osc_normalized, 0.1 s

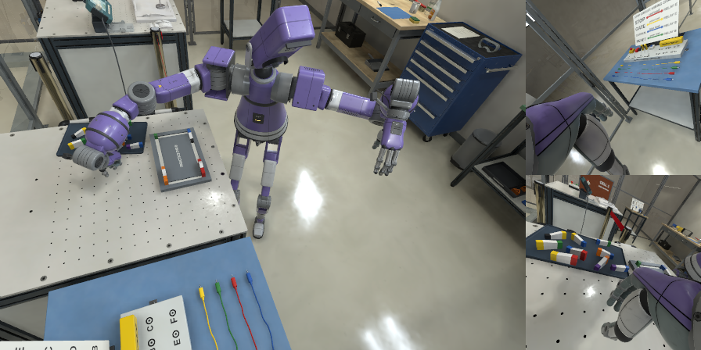R 439 -530 69, 0 -18 -98, -100 3 0, 27, tips 15 25 125, 24 68 126, 7 67 125, -10 40 66. L 378 442 351, 0 0 -100, -100 0 0, 96, tips 15 12 123, 21 -106 124, 4 -106 125, -13 -107 122. Base. Camera 1095 111 978, -66 -3 -75, -17 98 11

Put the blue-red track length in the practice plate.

[-0.059, -0.060, 0.029, 0.000, 0.000, 0.000, 0.43, 0.000, 0.000, 0.000, 0.000, 0.000, 0.000, 0.000, 0.000, 0.000, 0.000, 0.000, 0.000, 0.000, 0.000, 0.000, 0.000, 0.000, 0.000, -1.00, 0.000, 0.000, 0.000, 0.000, 0.000, 0.000, 0.000, 0.000, 0.000, 0.000, 0.000, 0.000, 0.000, 0.000, 0.000]
